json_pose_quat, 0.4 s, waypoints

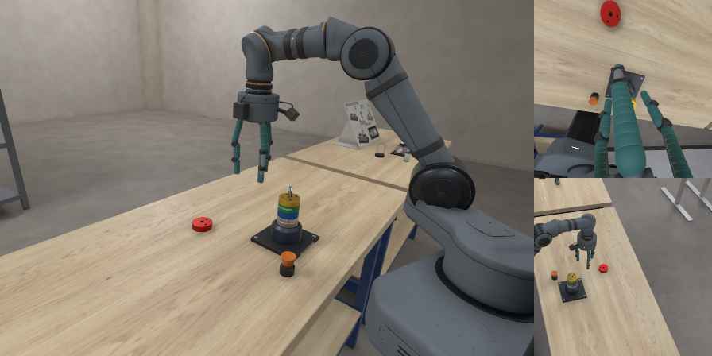R 559 162 1055, 0 0 -100, 99 -14 0, 76. Base. Camera -79 516 1323, 79 -49 -36, -50 -86 7
{"arm": {"position": [0.559, 0.162, 1.055], "rotation": [0.000, 0.754, 0.657, 0.001], "gripper": 0.076}, "base": [0.000, 0.000, 0.000]}

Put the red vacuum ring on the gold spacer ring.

{"arm": {"position": [0.638, 0.255, 0.958], "rotation": [0.001, 0.626, 0.780, 0.006]}}
